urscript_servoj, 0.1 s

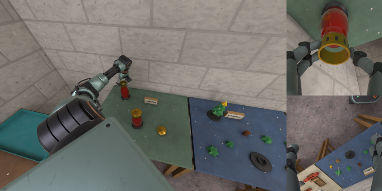R joints 28 104 112 -67 111 113, 342 -462 498, 0 0 -100, 0 100 0, 126, tips 0 -75 146, 12 74 147, -12 74 147. L joints 14 60 76 40 -93 -11, 441 677 172, -1 31 -95, -100 -4 -1, 46, tips 0 32 145, 12 -31 146, -12 -30 146. Torso joints 778. Base. Head 47 47. Camera 107 59 740, 46 51 -73, 74 -68 0
servoj([0.4889, 1.8095, 1.9499, -1.1651, 1.9374, 1.9663]) # right
rq_move(0) # right
set_thumb([0.000, -0.075, 0.146]) # right
set_index([0.012, 0.074, 0.147]) # right
set_middle([-0.012, 0.074, 0.147]) # right
servoj([0.2382, 1.0388, 1.3296, 0.6916, -1.6188, -0.1879]) # left
rq_move(163) # left
set_thumb([0.000, 0.032, 0.145]) # left
set_index([0.012, -0.031, 0.146]) # left
set_middle([-0.012, -0.030, 0.146]) # left
set_torso([0.778])
set_base([0.000, 0.000, 0.0000])
set_head([0.8286, 0.8127])

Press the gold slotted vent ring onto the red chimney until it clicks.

servoj([0.2407, 1.0391, 1.3213, 0.7004, -1.6144, -0.1931]) # left
rq_move(192) # left
set_thumb([0.000, 0.006, 0.136]) # left
set_index([0.012, -0.009, 0.140]) # left
set_middle([-0.012, -0.010, 0.140]) # left
set_base([0.000, 0.000, -0.0001])
set_head([0.8270, 0.8123])
